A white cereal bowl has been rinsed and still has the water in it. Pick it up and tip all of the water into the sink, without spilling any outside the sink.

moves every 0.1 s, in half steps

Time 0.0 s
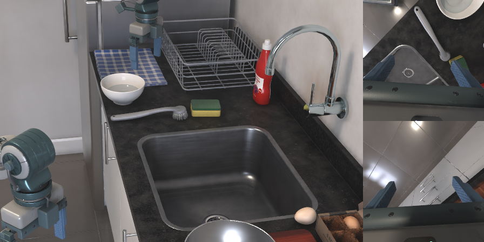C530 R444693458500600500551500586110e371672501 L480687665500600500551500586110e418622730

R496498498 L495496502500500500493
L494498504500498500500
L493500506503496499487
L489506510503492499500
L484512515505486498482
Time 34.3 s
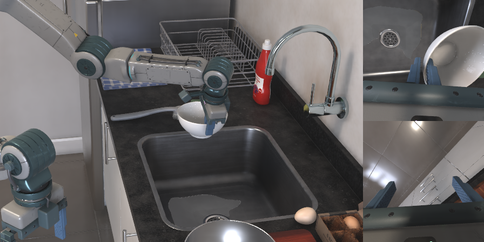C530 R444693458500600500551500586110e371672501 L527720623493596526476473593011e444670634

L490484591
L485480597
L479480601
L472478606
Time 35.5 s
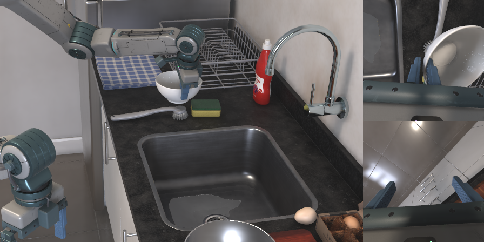C530 R444693458500600500551500586110e371672501 L507715667494596526476473593011e428678682

L392496564
L389496561
L389494556
L391494552
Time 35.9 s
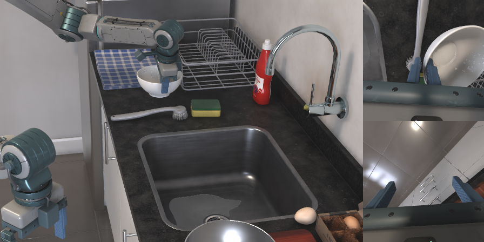C530 R444693458500600500551500586110e371672501 L492715676494596526476473593011e417673703

L395498548
L403504542
L411510538
L419518535
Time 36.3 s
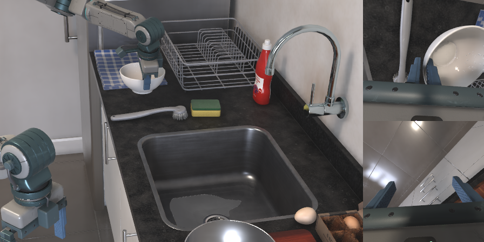C530 R444693458500600500551500586110e371672501 L478717683494596526476473593011e409658721

L430524531
L438530528
L447532524
L456532519
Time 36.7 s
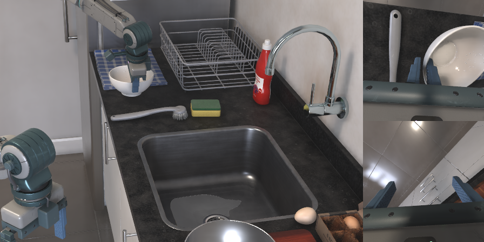C530 R444693458500600500551500586110e371672501 L469722687493596526476473593011e406647729

L464528516
L472522513
L478514509
hold
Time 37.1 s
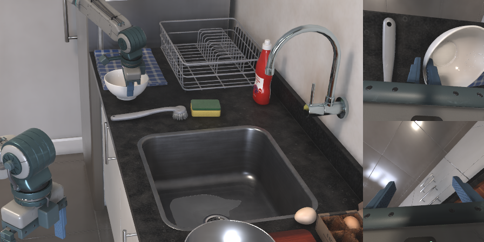C530 R444693458500600500551500586110e371672501 L465726689493596526476473593011e403645731

L490500502
hold
hold
hold
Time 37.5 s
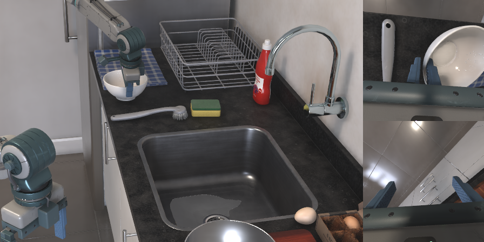C530 R444693458500600500551500586110e371672501 L464727689493596526476473593011e403645731

hold
hold
L497496501
L497500501
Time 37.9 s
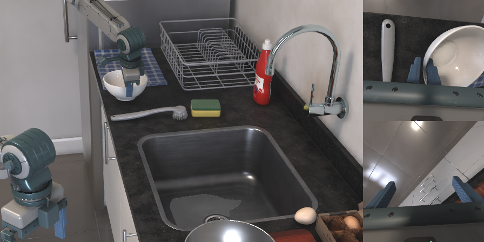C530 R444693458500600500551500586110e371672501 L464727689493596526476473593011e403645731

L497504501
L497506501
L496508500
L496508500
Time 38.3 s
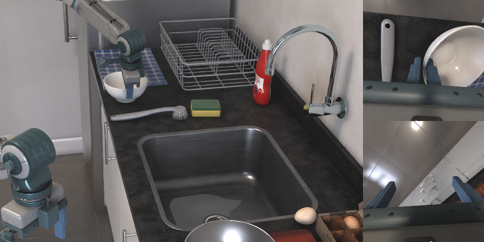C530 R444693458500600500551500586110e371672501 L465729689493596526476473593011e402648731

L496506500
hold
L497500501
L497496501
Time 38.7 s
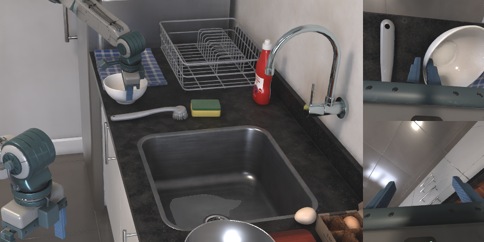C530 R444693458500600500551500586110e371672501 L464730689493596527476473593011e401650730

hold
hold
hold
hold
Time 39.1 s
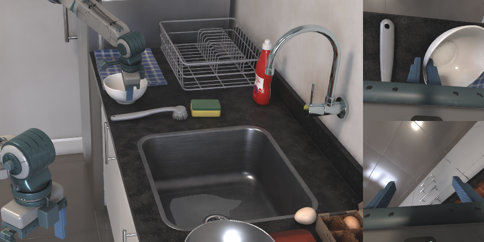C530 R444693458500600500551500586110e371672501 L464730689493596527476473593011e401650730

L497496501
hold
hold
L497498501500500500515
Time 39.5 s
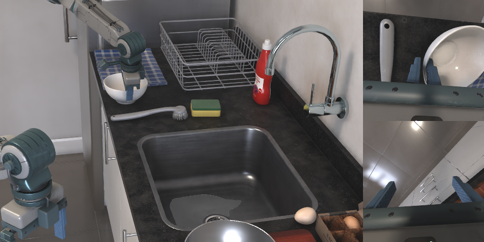C530 R444693458500600500551500586110e371672501 L465730689493596527476472593011e401651730

L497498501500500500511
hold
hold
L497496501500500500511
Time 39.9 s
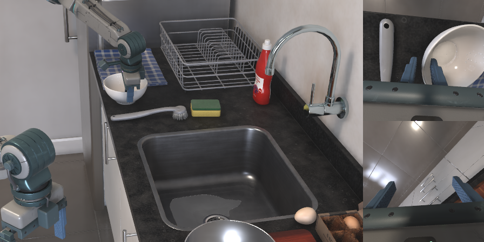C530 R444693458500600500551500586110e371672501 L465730690493596527476472593022e401651729

hold
hold
hold
hold
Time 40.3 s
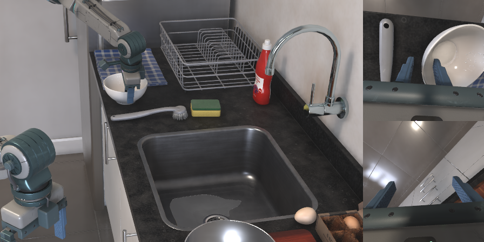C530 R444693458500600500551500586110e371672501 L465730690493596527476472593037e401651730

hold
hold
L498492499
L499488497
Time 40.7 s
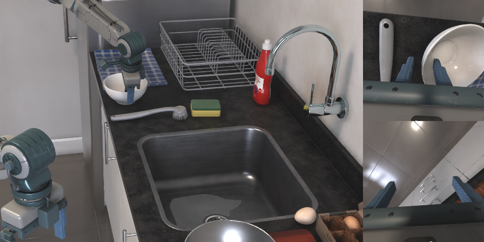C530 R444693458500600500551500586110e371672501 L465730690493596527476472593037e401651730

L499478493
L500470491
L499460488
L500452487
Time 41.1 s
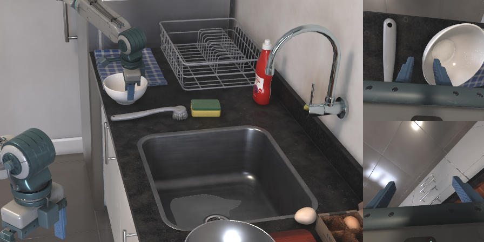C530 R444693458500600500551500586110e371672501 L465726688493596527476472593037e403648730

L503446484
L509442480500500500507
L519438474
L527436471500500500529
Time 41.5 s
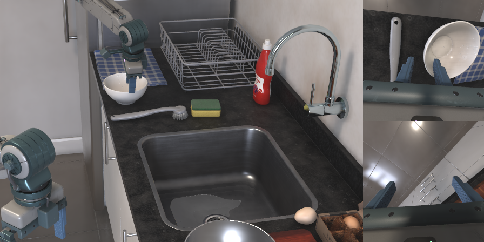C530 R444693458500600500551500586110e371672501 L467718685493596527476472593037e406642731

L538436462
L544440459500500500540
L550444455500500500525
L553448454500500500529
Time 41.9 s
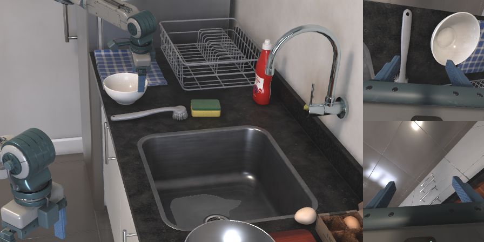C530 R444693458500600500551500586110e371672501 L474709679493596527476472593098e409650726

L554452455
L552458456
L544466463
L533474472499502497500
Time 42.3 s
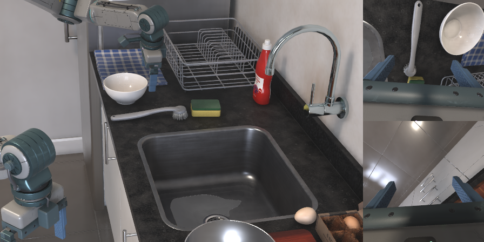C530 R444693458500600500551500586110e371672501 L482704673493596526476473593110e415663714

L522480482
L513486491
hold
L501494498
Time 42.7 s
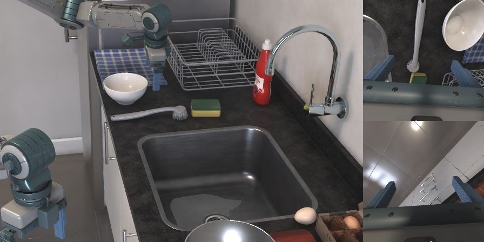C530 R444693458500600500551500586110e371672501 L485702671494596526476473593110e417665710

hold
hold
hold
hold
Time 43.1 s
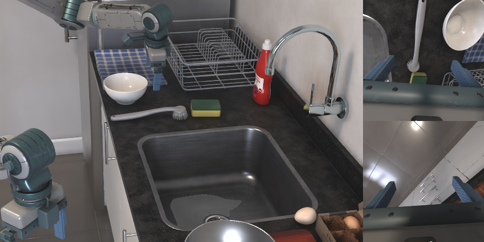C530 R444693458500600500551500586110e371672501 L485702671494596526476473593110e417666710

hold
hold
hold
hold
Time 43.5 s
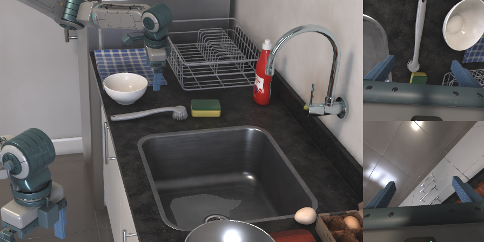C530 R444693458500600500551500586110e371672501 L485702671494596526476473593110e417666710

hold
hold
hold
hold
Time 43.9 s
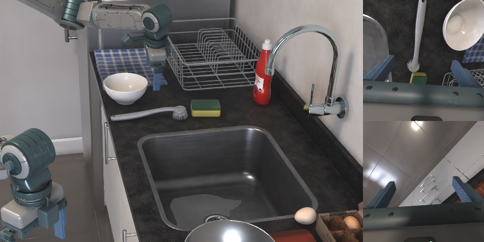C530 R444693458500600500551500586110e371672501 L485702671494596526476473593110e417666710

hold
hold
hold
hold
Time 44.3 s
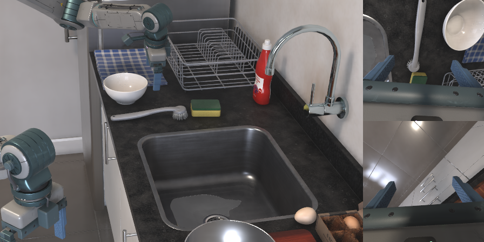C530 R444693458500600500551500586110e371672501 L485702671494596526476473593110e417666710

hold
hold
hold
hold
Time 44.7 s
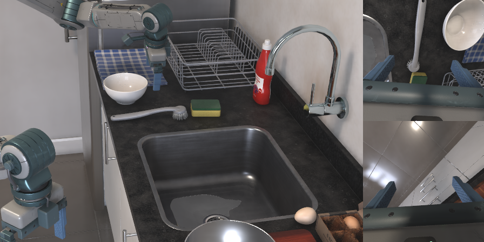C530 R444693458500600500551500586110e371672501 L485702671494596526476473593110e417666710

done
